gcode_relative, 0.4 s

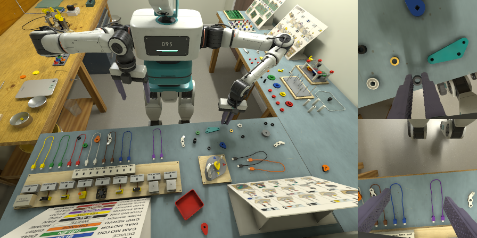R 353 -141 244, 0 0 -100, 16 99 0, 101. L 347 321 38, 0 0 -100, -10 -99 0, 17. Base. Camera 865 25 782, -59 4 -81, 3 100 2

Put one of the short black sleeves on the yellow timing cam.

T1 G91 G1 X14.1 Y-44.6 Z-33.5 A0.0 B0.0 C-32.0 S48.0
T2 G91 G1 X74.1 Y-26.4 Z49.7 A0.2 B0.2 C-1.5 S0.0
